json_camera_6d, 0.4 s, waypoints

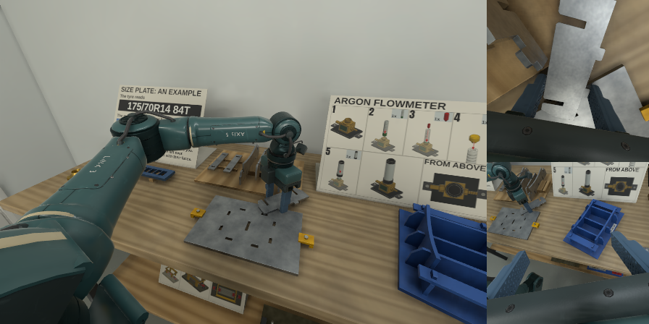R 350 33 21, -8 14 99, 99 -7 9, 110. L 91 106 527, 0 87 49, 45 43 -78, 57. Base. Head 34 28. Camera 366, 0 -88 -48
{"right": {"position": [0.350, 0.033, 0.021], "rotation": [-0.078, -0.988, 0.136, 0.994, -0.066, 0.090], "gripper": 0.110}, "left": {"position": [0.091, 0.106, 0.527], "rotation": [0.893, -0.222, 0.391, 0.449, 0.434, -0.781], "gripper": 0.057}, "base": [0.000, 0.000, 0.000], "head": [0.589, 0.497]}

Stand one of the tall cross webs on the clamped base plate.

{"right": {"position": [0.350, 0.033, 0.021], "rotation": [-0.078, -0.988, 0.136, 0.994, -0.066, 0.090], "gripper": 0.110}, "left": {"position": [0.093, 0.073, 0.501], "rotation": [0.895, -0.215, 0.392, 0.447, 0.433, -0.783], "gripper": 0.047}, "base": [0.000, 0.000, 0.001], "head": [0.589, 0.497]}
